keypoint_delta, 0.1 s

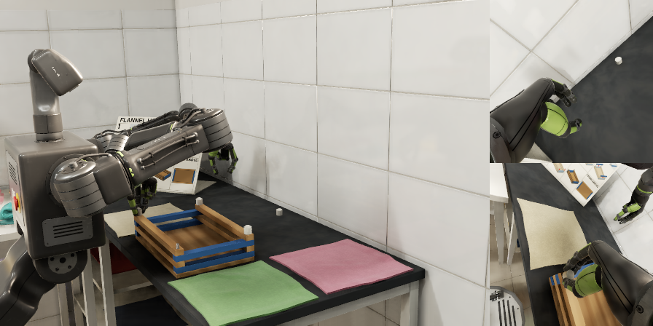R -321 459 1529, 0 100 0, 27 0 96, 10, tips 15 31 124, 23 56 125, 5 57 124, -10 43 56, -22 42 51. L -87 421 1837, 0 100 0, -93 0 -36, 32, tips 15 -23 124, 23 -70 125, 6 -70 125, -10 -40 66, -21 -39 60. Base. Camera 549, -1 21 98, 100 3 0

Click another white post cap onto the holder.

R500499500503500509497500490t500500499i500499500m500499500r500500500l500500500 L500500500496500498504500501t500500500i500500500r500500499l500500500 B500500500
